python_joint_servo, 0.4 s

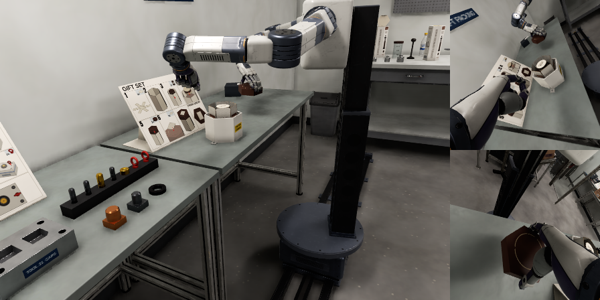R joints 74 50 -90 108 -72 80 96, 397 -173 969, 5 -10 -99, -76 65 -10, 96, tips -4 -7 120, 24 120 114, 4 121 115, -13 128 107, -30 122 86. L joints 59 73 -55 74 -53 86 97, 503 441 1072, 3 -17 -99, -17 97 -17, 0, tips 33 -78 94, 29 -109 121, 5 -40 64, -10 -38 59, -22 -37 55. Torso joints 784. Base. Camera 114 1513 1327, 23 -89 -39, -97 -23 -5
right.servo_j([1.298, 0.867, -1.566, 1.883, -1.255, 1.401, 1.670])
right.gripper.move(0.096)
right.move_thumb(-0.004, -0.007, 0.120)
right.move_index(0.024, 0.120, 0.114)
right.move_middle(0.004, 0.121, 0.115)
right.move_ring(-0.013, 0.128, 0.107)
right.move_little(-0.030, 0.122, 0.086)
left.servo_j([1.030, 1.273, -0.957, 1.286, -0.933, 1.501, 1.697])
left.gripper.move(0.000)
left.move_thumb(0.033, -0.078, 0.094)
left.move_index(0.029, -0.109, 0.121)
left.move_middle(0.005, -0.040, 0.064)
left.move_ring(-0.010, -0.038, 0.059)
left.move_little(-0.022, -0.037, 0.055)
torso.move(0.784)
base.move(0.000, 0.000, 0.000)

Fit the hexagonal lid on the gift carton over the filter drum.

right.servo_j([1.345, 0.657, -1.560, 1.845, -1.293, 1.289, 1.990])
right.move_thumb(-0.002, 0.012, 0.124)
right.move_index(0.023, 0.111, 0.118)
right.move_middle(0.003, 0.112, 0.119)
left.servo_j([1.026, 1.272, -0.958, 1.285, -0.932, 1.498, 1.693])
left.move_index(0.029, -0.110, 0.121)
left.move_little(-0.022, -0.037, 0.054)
torso.move(0.786)
